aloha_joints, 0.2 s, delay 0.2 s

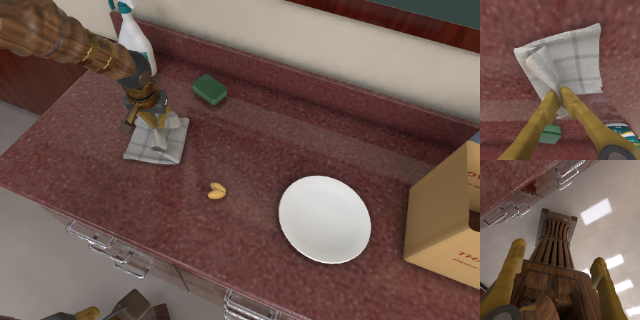R joints 154 2 58 113 -29 -57 71, 299 19 1143, 0 -1 -100, 0 -100 1, 100. L joints 132 16 -25 93 6 -27 28, 470 500 968, 10 16 -98, -88 48 -1, 2. Torso joints 443. Camera 443 -20 1574, 25 47 -85, 92 -39 6
[2.306, 0.284, -0.435, 1.627, 0.108, -0.475, 0.497, 0.02, 2.691, 0.036, 1.014, 1.974, -0.499, -1.001, 1.245, 1.00, 0.443]

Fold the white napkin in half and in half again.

[2.304, 0.284, -0.435, 1.627, 0.108, -0.472, 0.497, 0.00, 2.691, 0.036, 1.014, 1.974, -0.499, -1.001, 1.245, 1.00, 0.444]
